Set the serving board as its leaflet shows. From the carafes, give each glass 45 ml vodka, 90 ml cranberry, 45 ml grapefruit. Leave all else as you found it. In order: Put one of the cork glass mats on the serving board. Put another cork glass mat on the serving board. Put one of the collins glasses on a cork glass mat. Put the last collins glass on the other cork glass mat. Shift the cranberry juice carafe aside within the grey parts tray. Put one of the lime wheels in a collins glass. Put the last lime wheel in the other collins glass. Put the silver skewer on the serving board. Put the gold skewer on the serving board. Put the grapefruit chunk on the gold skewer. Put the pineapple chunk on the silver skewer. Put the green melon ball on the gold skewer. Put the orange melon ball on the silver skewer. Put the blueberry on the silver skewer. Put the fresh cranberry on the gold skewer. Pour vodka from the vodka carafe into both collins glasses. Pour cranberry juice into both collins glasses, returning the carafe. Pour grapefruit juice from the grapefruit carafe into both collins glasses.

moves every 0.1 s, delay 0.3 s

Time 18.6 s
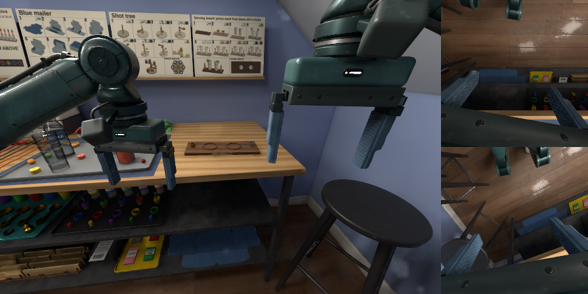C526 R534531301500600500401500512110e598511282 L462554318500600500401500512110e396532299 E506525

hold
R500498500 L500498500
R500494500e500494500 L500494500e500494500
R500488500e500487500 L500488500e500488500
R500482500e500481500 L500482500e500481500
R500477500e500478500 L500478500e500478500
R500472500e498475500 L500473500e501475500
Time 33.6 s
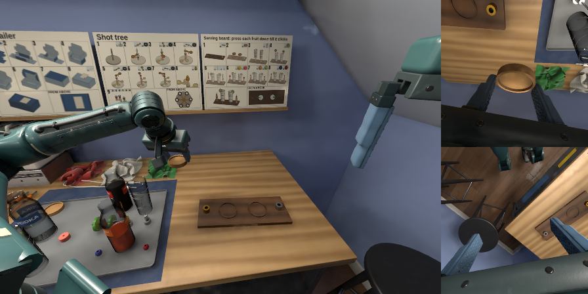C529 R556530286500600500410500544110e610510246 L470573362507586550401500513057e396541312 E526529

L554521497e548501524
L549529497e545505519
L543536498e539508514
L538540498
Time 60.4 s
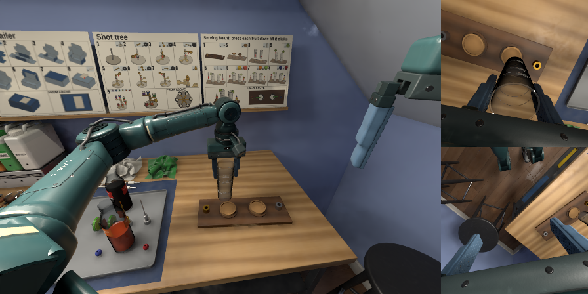C529 R556530286500600500410500544110e610510246 L508587358499600500401499487057e438545334 E526529

L537512499
L524511499
L513512499500500499500
L505509501
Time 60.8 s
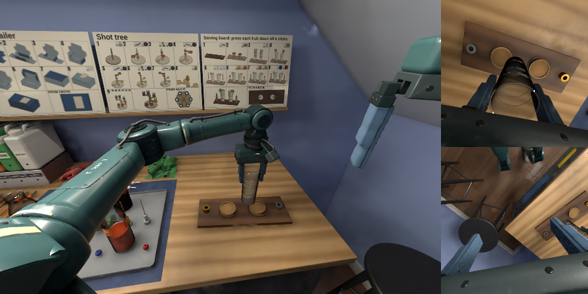C529 R557530286500600500410500544110e610510246 L528592357499600500401499487057e457546335 E526529

L501506501500500499500
L499503500
hold
hold
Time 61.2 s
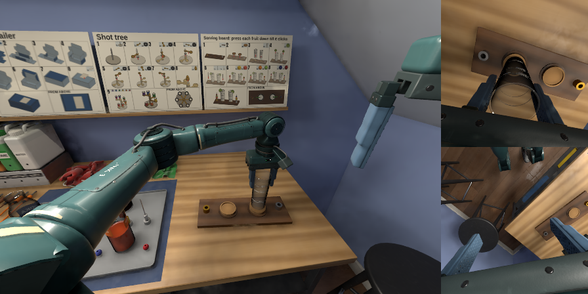C529 R557530286500600500410500544110e610510246 L536597357500600500401500487057e464548334 E526529

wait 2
L500499501
L500503501
L501507500
L500507499
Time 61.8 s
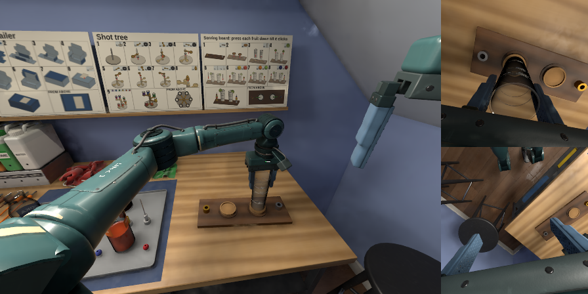C529 R557530286500600500410500544110e610510246 L535598357501600500401501487057e463549335 E526529

hold
hold
hold
L500500500500500500517
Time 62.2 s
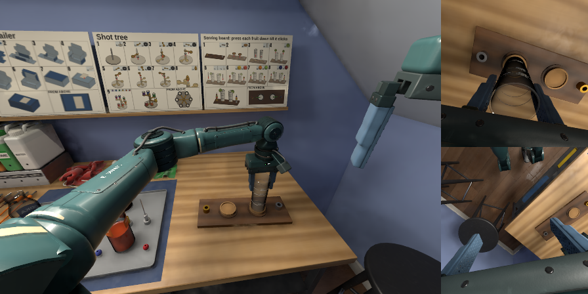C529 R557530286500600500410500544110e610510246 L535600357501600500401501487057e463550334 E526529

hold
hold
hold
hold
hold
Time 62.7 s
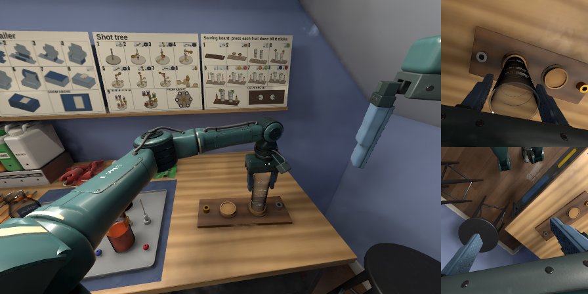C529 R557530286500600500410500544110e610510246 L535600357501600500401501487071e463550335 E526529

L500486501500499500500
L499470501500498500500
L498455499500497500500
L493450496500496500500
L481453493500492499500e481477501
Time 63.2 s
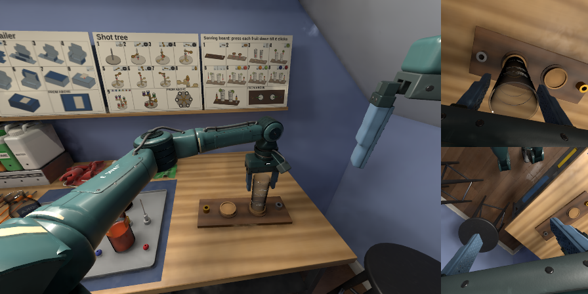C529 R557530286500600500410500544110e610510246 L535598357501600500401501487074e463549334 E526529

L467463490499489499500
L455480488499487498500
L449493487499486498500
L447500486499485498500
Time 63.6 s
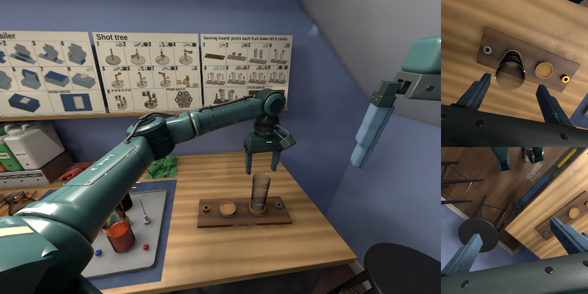C529 R557530286500600500410500544110e610510246 L532579356502600501402502480074e460540335 E526529

L447500484499486498500
L446500484499486498500
L445501483499485498500
L445501484499485498500
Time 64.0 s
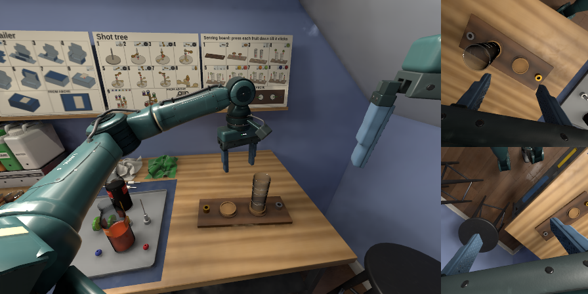C529 R557530286500600500410500544110e610510246 L512573351505600501408505461074e439540334 E526529

L446501485498486498500e446502471
L446501485498486498500e448500466
L446501484498486498500
L446501484498486498500
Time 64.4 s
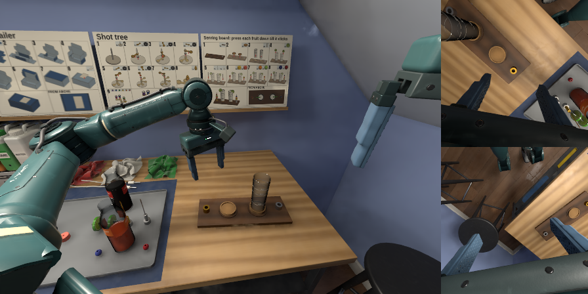C529 R557530286500600500410500544110e610510246 L490573344508600502418508443074e416542327 E526529

L447500485498486498500
L447500484498486498500
L446500483498486498500
L446499483497485498500
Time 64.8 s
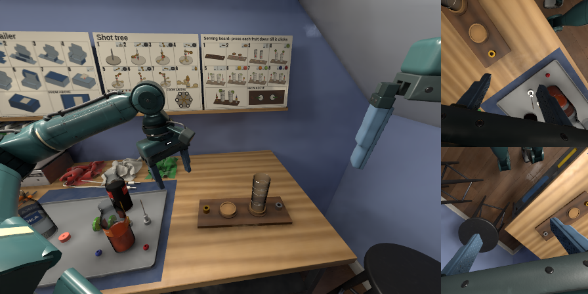C529 R557531286500600500410500544110e611510246 L467574338512599502432509428074e395544311 E526529

L447499484497485498500e477504445
L447499485498486498500e482506445
L447500485498486498500e487507446
L447502484498486497500e492502446
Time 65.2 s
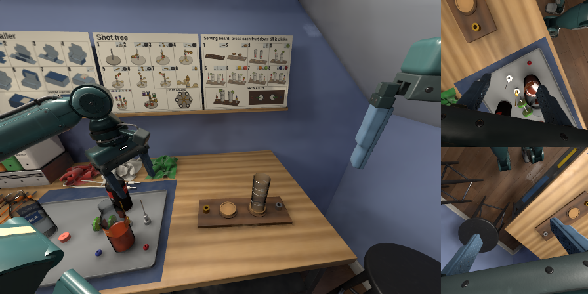C529 R557530286500600500410500544110e611510246 L445573331515599502449509415074e380545288 E526529

L447506484497486497500e497494446
L448509484497486498500e500486447
L448511484497486499500
L449513484498486498500
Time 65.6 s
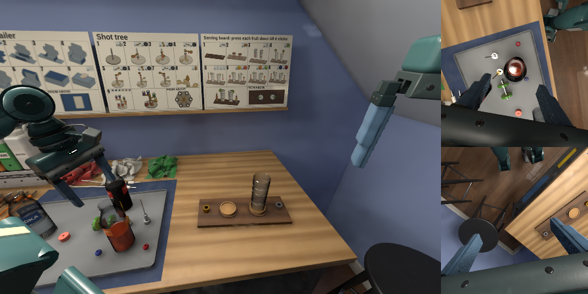C529 R557530286500600500410500544110e610510246 L423573325519598502468508406074e374546265 E526529

L449515485497486498500
L449516485497486498500
L451516486497487498500
L458514487498489498500e503505488
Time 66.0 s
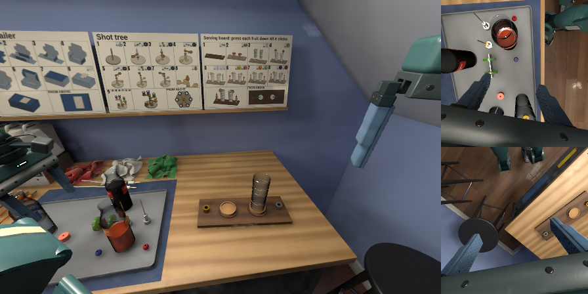C529 R557530286500600500410500544110e610510246 L401578318522598502487505401074e374543246 E526529

L467512490498491499500
L479511494499494500500
L488510497499496500500
L495508499
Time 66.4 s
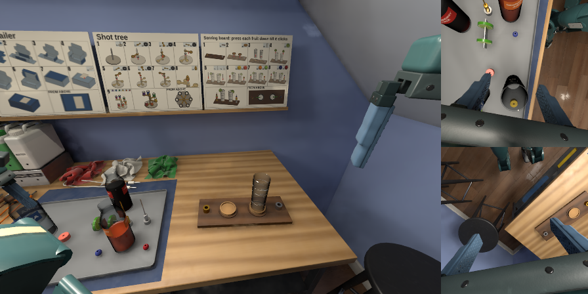C529 R557530286500600500410500544110e610510246 L381584312525597503506501400074e376544237 E526529

L498507500
hold
L500501500
hold
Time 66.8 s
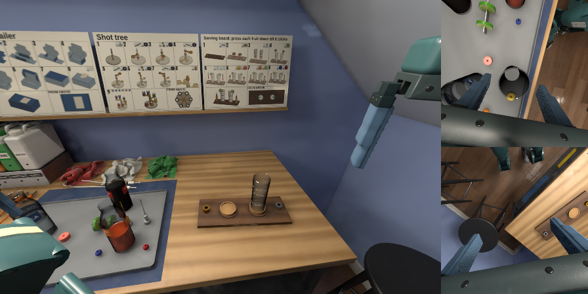C529 R557530286500600500410500544110e610510246 L375588311526597503513500401074e377545236 E526529

hold
L501511499
L501522499
L501526500
L500523500
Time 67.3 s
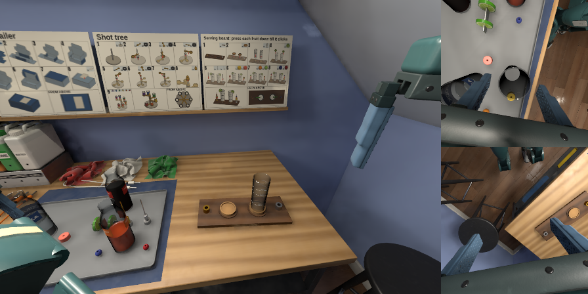C529 R557530286500600500410500544110e610510246 L374589311525597503513500401074e377545236 E526529

L500519499
L500515499
L500510500
L500507500
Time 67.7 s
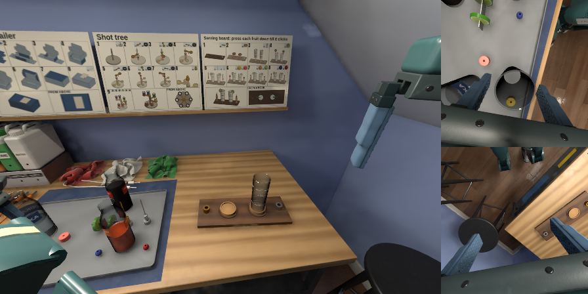C529 R557530286500600500410500544110e610510246 L375599310525597503513500401074e377547235 E526529

hold
hold
hold
L500500500500500500472
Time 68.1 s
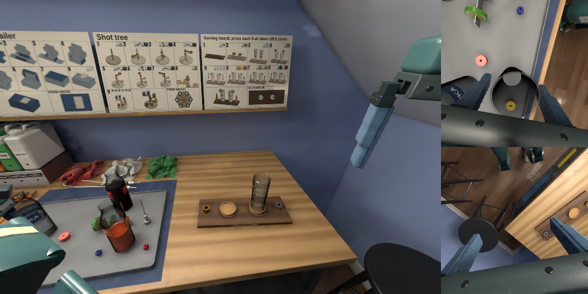C529 R557530286500600500410500544110e610510246 L375604310525597503513500401074e377548235 E526529

hold
hold
hold
hold
hold
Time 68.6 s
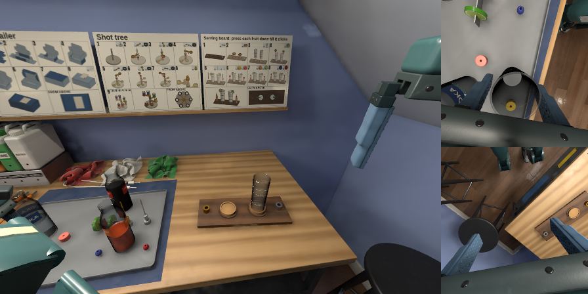C529 R557530286500600500410500544110e610510246 L375604310525597503513500401064e377548235 E526529

L500496500e500502500
L500489500e500501500
L500484500
L501485499
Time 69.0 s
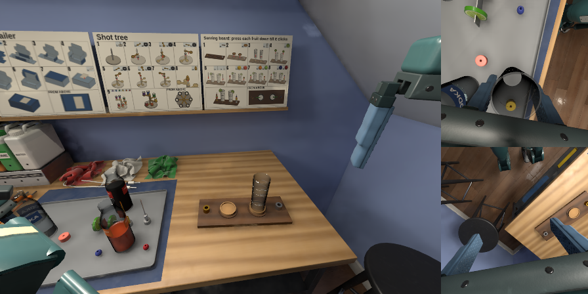C529 R557530286500600500410500544110e610510246 L375604310525597503513500401056e377548235 E526529

L501489500
L500492500
L500495501
hold
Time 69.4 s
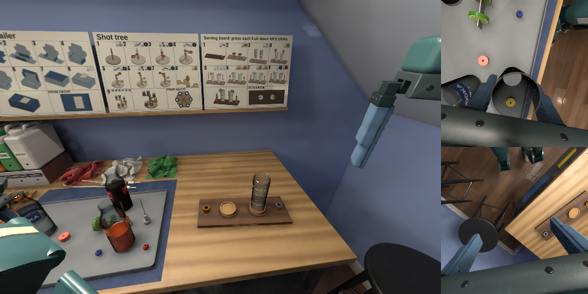C529 R557530286500600500410500544110e610510246 L375598310525597503513500401056e377547235 E526529

L500499500
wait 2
L499485499
L499468500500501500500
L503454503500503500500e498489508
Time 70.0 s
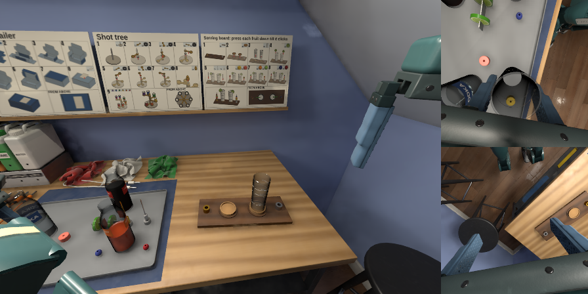C529 R557530286500600500410500544110e610510246 L375597310525597503512500401056e377546235 E526529

L509450507500504500500
L521455516500506501500e497478517
L532466524500509501500e497471525
L542480529500511500500e498473529
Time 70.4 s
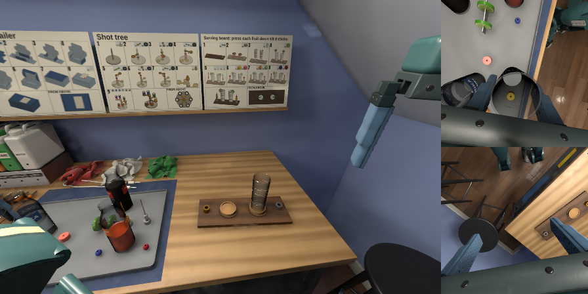C529 R557530286500600500410500544110e610510247 L375586311525597503511500401056e377543236 E526529

L547490531500511500500e497486534
L548497532500510500500e496499539
L547500533501510500500
L546502533501510500500
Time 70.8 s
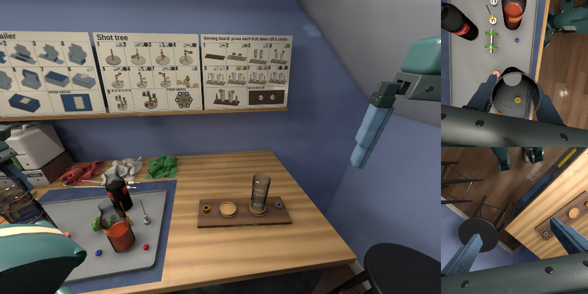C529 R557530286500600500410500544110e610510246 L387571319524597500499500400056e375533246 E526529

L546501533500511501500
L547500534500511501500
L548499535500511500500
L549499532501510500500
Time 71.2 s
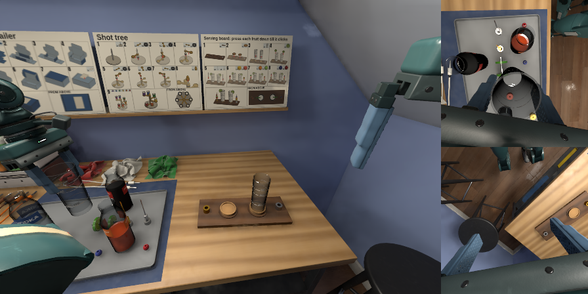C529 R557530286500600500410500544110e611510246 L407571333523597496484500401056e375534264 E526529

L550500528501510500500
L553500519500511500500
L555499510500512500500
L556499500500512500500e527512538
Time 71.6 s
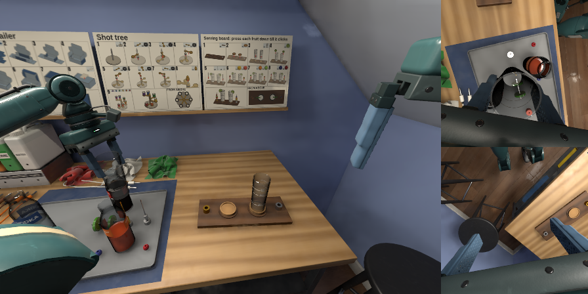C529 R557530286500600500410500544110e611510246 L427571347522597492469500405056e380541288 E526529

L557499492500511500500
L557501487500511499500
L556504486500511499500
L556509491499511499500e531504526
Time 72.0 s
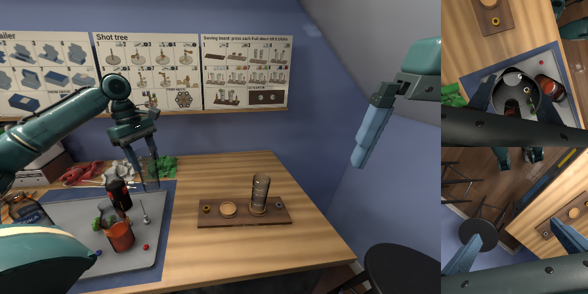C529 R557530286500600500410500544110e610510246 L449571351519597489454499411056e392549308 E526529

L556514498499511499500e537503527
L552521506500511499500
L549526511500511499500
L546528514499511499500
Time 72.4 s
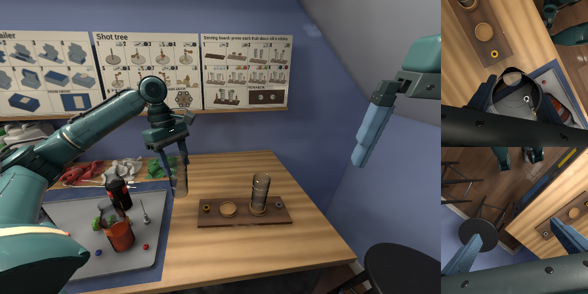C529 R557530286500600500410500544110e610510246 L473573347518597486440499420056e405552320 E526529

L544528515499510499500
L539527514500509499500
L532524512500507499500
L520520509500505499500
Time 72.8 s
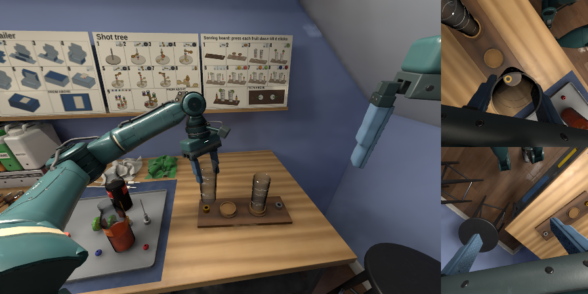C529 R557530286500600500410500544110e610510246 L494583350516597482428499431056e422556329 E526529

L510517505
L503513502
L500508501
L499504501
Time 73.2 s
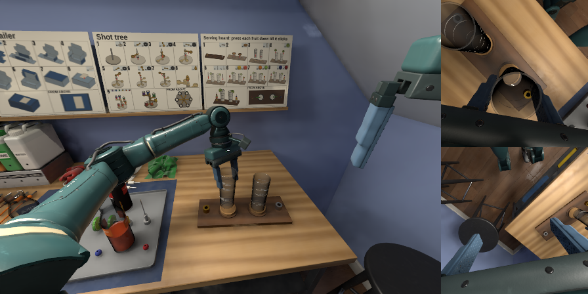C529 R557530286500600500410500544110e610510246 L508593355515597479421499439056e435560333 E526529

hold
hold
hold
L499499499
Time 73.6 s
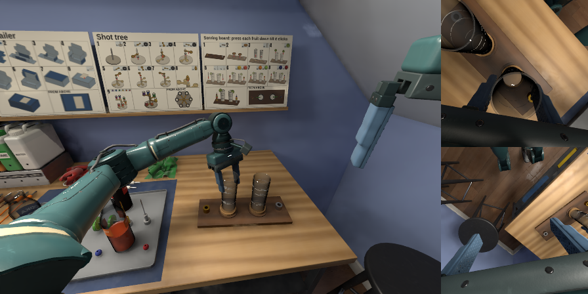C529 R557530286500600500410500544110e610510246 L509597355515597479421500439056e435561332 E526529

L499500499
L499504499
L500509500
L500507500
hold
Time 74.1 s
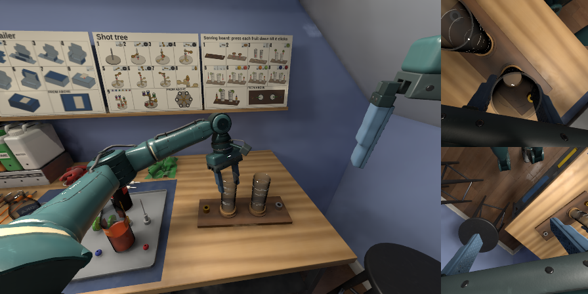C529 R557530286500600500410500544110e610510246 L508597355515597479421500439056e435561332 E526529

hold
L500500500500501500518
hold
L500500500500500500500
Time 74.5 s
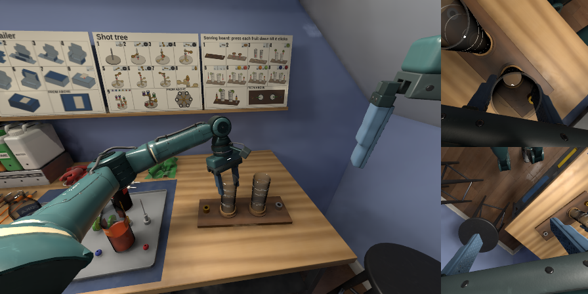C529 R557530286500600500410500544110e610510246 L508599355515597479421500439056e435563332 E526529

hold
hold
hold
L501486500
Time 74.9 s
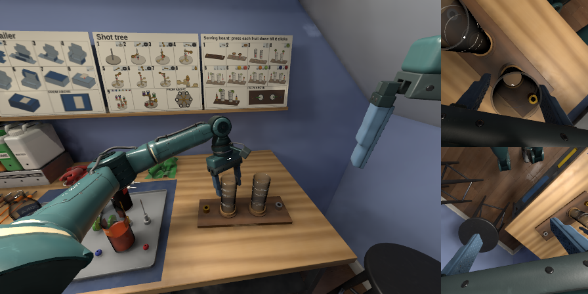C529 R557530286500600500410500544110e610510246 L508599355515597479420500440074e435563332 E526529

L501469500500499499500
L498454501500498498500e500478504
L492448501500496498505e494470503
L480451502499494497500e479467498
L467460503498493495497e468475493
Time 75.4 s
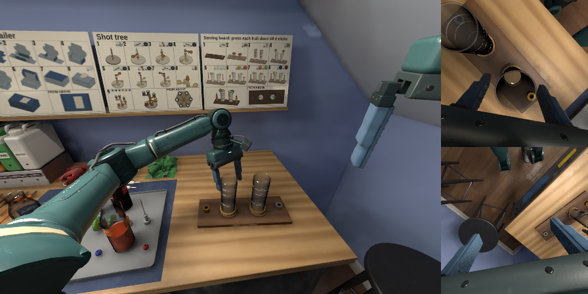C529 R557530286500600500410500544110e610510246 L509591355516596479421500439074e436560333 E526529

L454476505498491494500
L448489504498491494500
L446497503498490494500
L445500502497490494500
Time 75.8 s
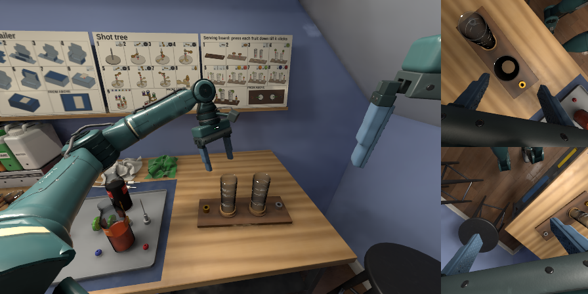C529 R557530286500600500410500544110e610510247 L498572357524595480427504432076e428548332 E526529

L445501502497490494500
L444500503498491494500
L443500504498491494500
L443499504497491494500
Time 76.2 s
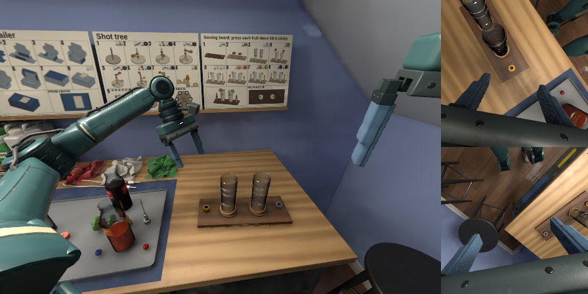C529 R557530286500600500410500544110e610510246 L476571358535592481438508422076e408549322 E526529

L444499503496491494500
L445498503496491494500
L445498503496491494500
L446498503496491494500
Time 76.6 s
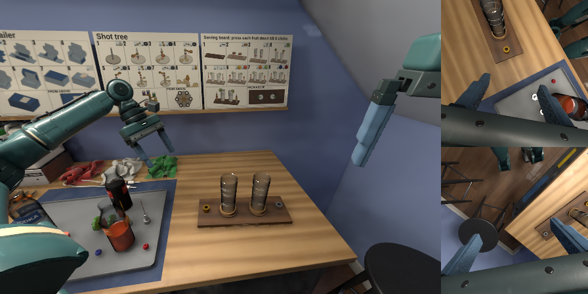C529 R557530286500600500410500544110e610510246 L452571359545588483450510414076e392548309 E526529

L445499503496491494500
L444500503495492493500
L444501504495492493500
L445505505495491494500
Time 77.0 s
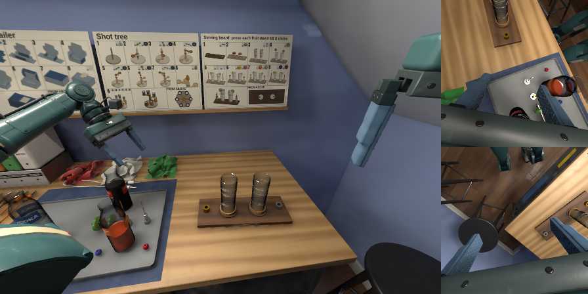C529 R557530286500600500410500544110e610510246 L429570361556582485462509408076e385546299 E526529

L451516505495491494500
L459529506495492494500
L473543505496494495500
L487552503497496497500
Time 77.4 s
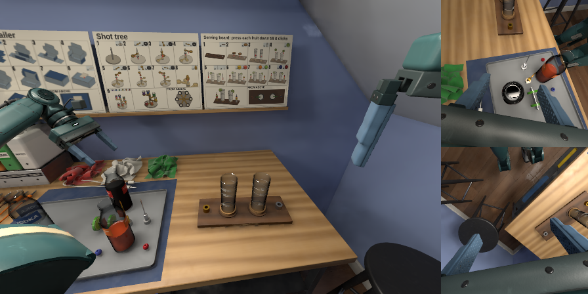C529 R557530286500600500410500544110e610510246 L406571362565575487475505403076e384545296 E526529

L496552501497497498500
L500545500498497498500
L501533500499498499500
L501522500499499500500
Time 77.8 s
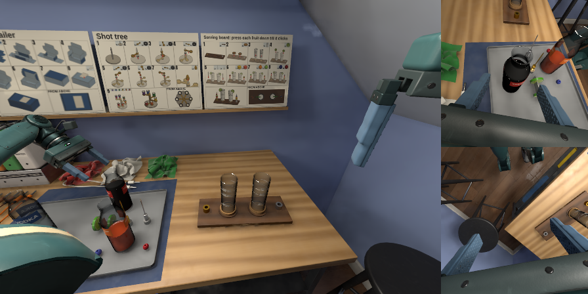C529 R557530286500600500410500544110e610510246 L396589364572569489483502401076e386548300 E526529

L500514500499499500500
L500509500
hold
L500501500
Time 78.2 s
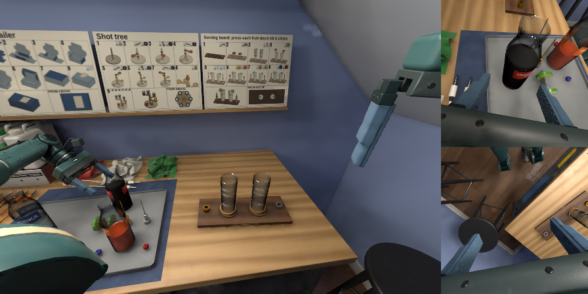C529 R557530286500600500410500544110e610510246 L396602364573567489486500401076e387552302 E526529

hold
hold
L509502497
L518504494
L522505492
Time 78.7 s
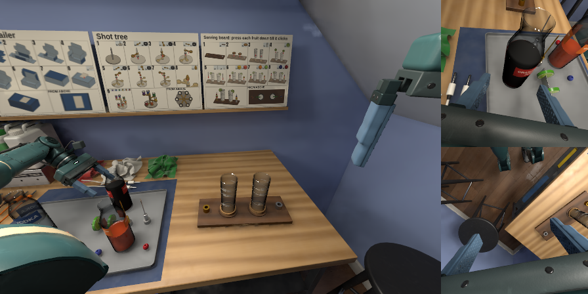C529 R557530286500600500410500544110e610510246 L396603364573567490486499401076e388553302 E526529

L522505493
L520504496
L518504497
L515503498
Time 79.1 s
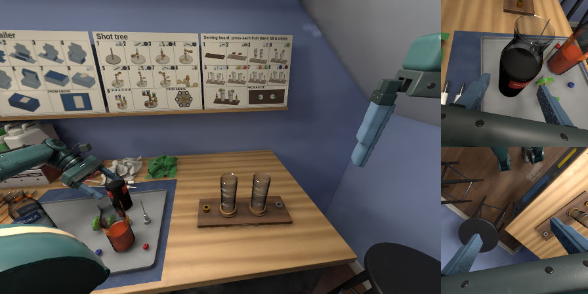C529 R557530286500600500410500544110e610510247 L403605361573567489486499401076e385550298 E526529

L512503498
L508501499
L505501499
hold
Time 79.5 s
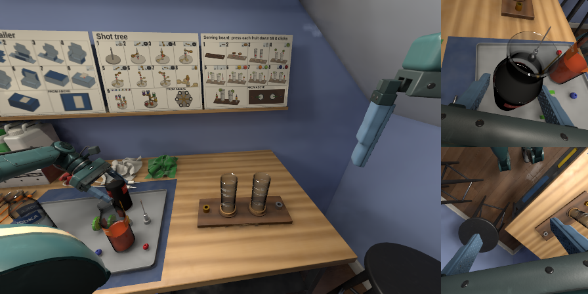C529 R557530286500600500410500544110e610510246 L411606360573567489486499401076e383547295 E526529

hold
hold
L500500500500500499470
hold
L500500500500500500500
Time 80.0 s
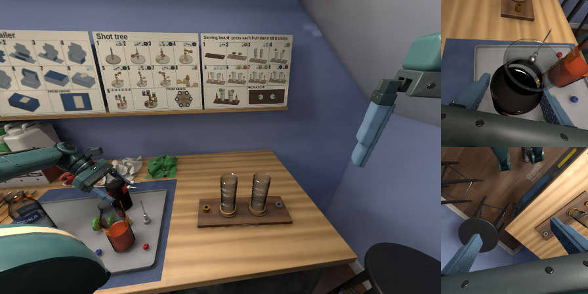C529 R557530286500600500410500544110e610510246 L412607360573567490486499401076e383546295 E526529

hold
hold
hold
L500496499
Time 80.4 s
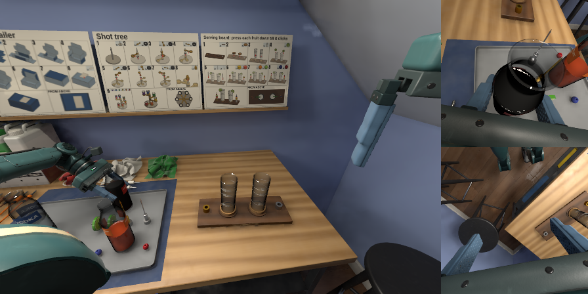C529 R557530286500600500410500544110e610510246 L412607360574567490486500401058e383547295 E526529

L501489499
L501483500
L501483500
L500487501
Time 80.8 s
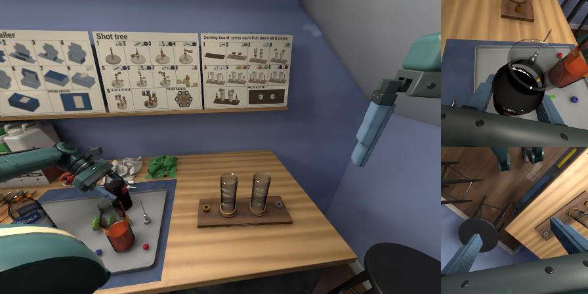C529 R557530286500600500410500544110e610510246 L412607360573567489486499401058e383546294 E526529

L500490501
L500494500
hold
L500498500
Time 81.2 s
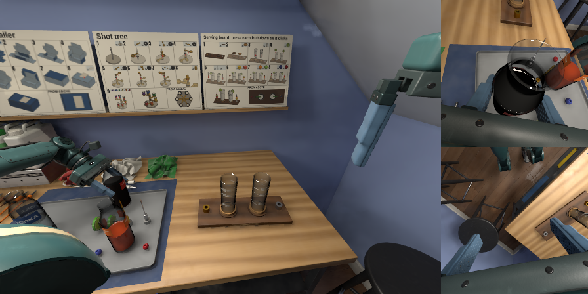C529 R557530286500600500410500544110e610510246 L413601360573567490486499401058e382545293 E526529

hold
hold
L513497505
L528496510
